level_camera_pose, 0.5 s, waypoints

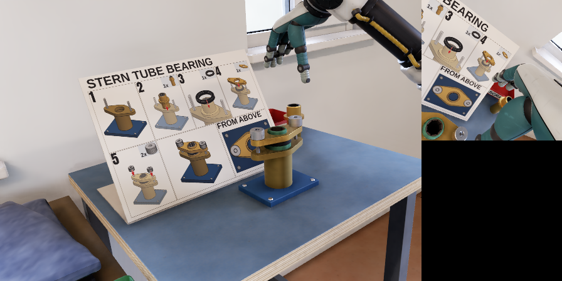R 142 140 762, -8 99 12, -44 -15 88, 96, tips 15 -12 123, 21 106 124, 4 106 125, -13 107 122, -28 104 102. Base. Camera 383, -3 34 94, 100 9 0
R535535440492599512456485588096t500500500i500500500m500500500r500500500l500500500 B500500500

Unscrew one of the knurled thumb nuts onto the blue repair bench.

R538535436500600500469500595096
